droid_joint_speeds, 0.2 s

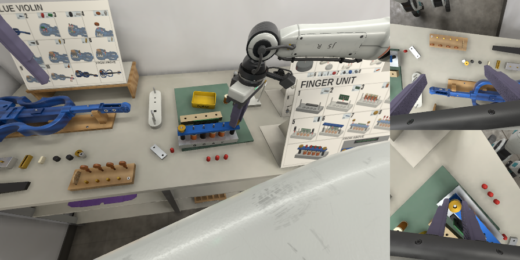R joints 105 63 -109 116 -86 82 -155, 403 -289 109, 0 0 -100, -45 90 0, 27. L joints 112 37 -81 81 -75 115 -131, 483 219 346, 0 0 -100, 0 100 0, 128. Torso joints 400. Base. Head -22 53. Camera 139 -28 510, 56 -22 -80, -37 -93 0

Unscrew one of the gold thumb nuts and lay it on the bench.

[0.03, 0.00, 0.03, 0.00, 0.04, 0.05, 0.00, 0.82, 0.00, 0.00, 0.00, 0.00, 0.00, 0.00, 0.00, 0.00, 0.000, 0.000, 0.000, 0.00, 0.00, 0.00]
